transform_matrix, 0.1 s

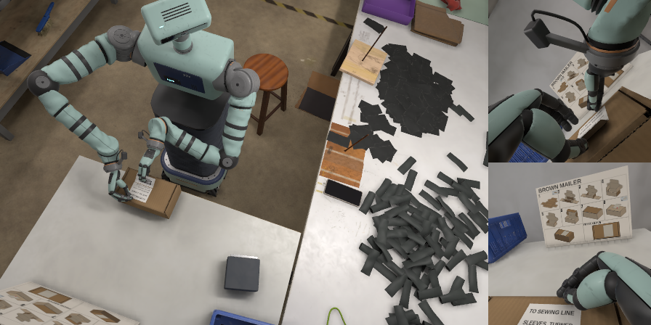R 575 -33 847, 18 81 -56, 98 -21 1, 0, tips 11 43 102, 17 38 103, 3 40 102. L 486 -13 862, 61 7 -79, -79 -6 -61, 22, tips 13 -21 104, 18 -55 105, 3 -56 105. Base. Camera 819 379 1992, -42 -4 -91, -30 95 10
right matrix: 0.113 0.977 0.179 0.575 0.546 -0.212 0.810 -0.033 0.830 0.006 -0.558 0.847; gripper: 0.000; thumb: 0.011 0.043 0.102; index: 0.017 0.038 0.103; middle: 0.003 0.040 0.102
left matrix: 0.095 -0.787 0.609 0.486 -0.995 -0.064 0.073 -0.013 -0.018 -0.613 -0.790 0.862; gripper: 0.022; thumb: 0.013 -0.021 0.104; index: 0.018 -0.055 0.105; middle: 0.003 -0.056 0.105
base: 0.000 0.000 0.000

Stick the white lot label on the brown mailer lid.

right matrix: 0.114 0.977 0.179 0.575 0.547 -0.212 0.810 -0.033 0.829 0.006 -0.559 0.844; thumb: 0.017 0.066 0.087; index: 0.016 0.023 0.094; middle: 0.004 0.034 0.099
left matrix: 0.095 -0.793 0.602 0.484 -0.995 -0.064 0.072 -0.012 -0.018 -0.606 -0.795 0.863; gripper: 0.058; thumb: 0.010 0.003 0.102; index: 0.017 -0.072 0.105; middle: 0.003 -0.072 0.105
